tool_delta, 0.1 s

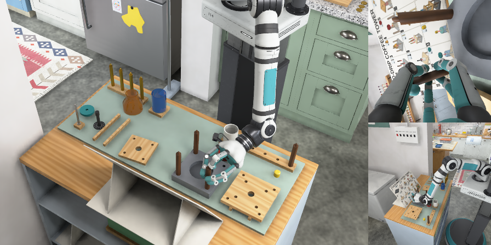R 93 1212 958, -75 34 -57, 66 44 -60, 17, tips 0 -15 147, 24 -6 146, 10 21 147, -10 8 148, -25 -8 109. Base. Camera 1333, 1 71 70, 100 -2 0

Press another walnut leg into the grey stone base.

R500500500500500500499i498502499m501497500r500501500l499500500 B500500500
